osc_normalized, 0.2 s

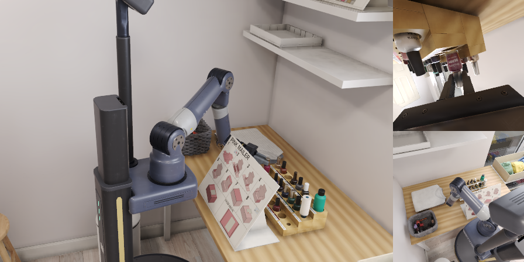R 554 -22 125, 55 -82 -17, 83 56 -1, 19. Base. Camera -482 -1271 1034, 42 80 -44, 89 -45 4

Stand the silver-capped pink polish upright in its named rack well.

[0.001, -0.003, -0.032, 0.008, 0.013, 0.000, 0.75, 0.000, 0.000, 0.000]
